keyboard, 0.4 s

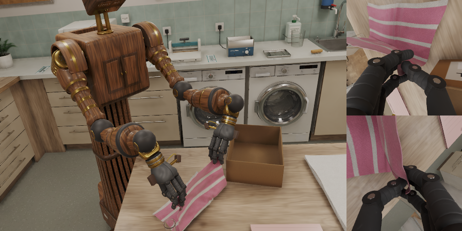R -45 702 717, 40 87 -30, 69 -50 -52, 0, tips 0 -4 143, 23 -6 144, 0 10 150, -23 -7 144. L 113 701 930, -37 81 -45, 51 59 63, 0, tips 0 4 144, 23 6 143, 0 -11 150, -23 4 143. Camera 827, -4 47 88, 100 9 0

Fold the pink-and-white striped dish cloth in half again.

R> a16 f20 w14 L> a16 f20 w14
